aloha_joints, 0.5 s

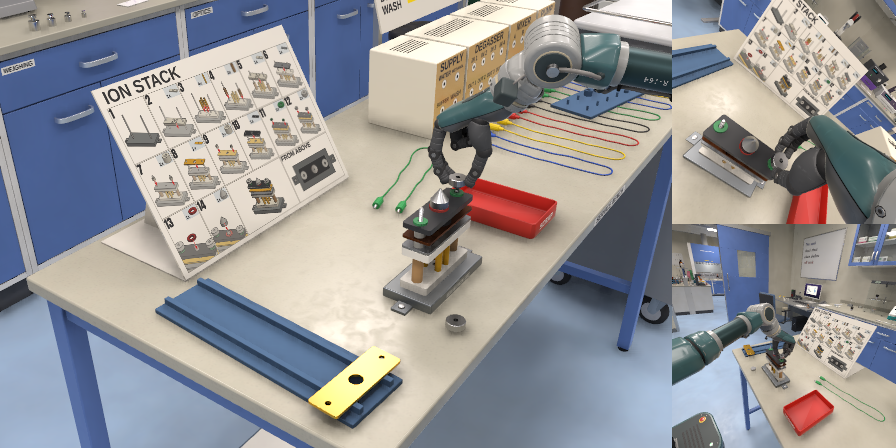R joints 118 101 -111 118 -107 65 -153, 439 -426 152, 0 0 -100, 99 -11 0, 18, tips 14 29 124, 24 63 125, 6 62 125, -10 43 56, -22 41 51. Torso joints 679. Base. Camera 167 528 636, 38 -78 -50, -90 -44 0
[2.061, 1.754, -1.934, 2.053, -1.873, 1.129, -2.673, 0.19, 0.014, 0.029, 0.124, 0.024, 0.063, 0.125, 0.006, 0.062, 0.125, -0.010, 0.043, 0.056, -0.022, 0.041, 0.051, 0.679, 0.000, 0.000, 0.000]

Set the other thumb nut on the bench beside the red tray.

[2.080, 1.746, -1.844, 1.985, -1.794, 1.202, -2.757, 0.03, 0.016, 0.046, 0.119, 0.022, 0.054, 0.123, 0.006, 0.055, 0.122, -0.010, 0.044, 0.056, -0.021, 0.041, 0.052, 0.679, 0.000, 0.000, 0.000]
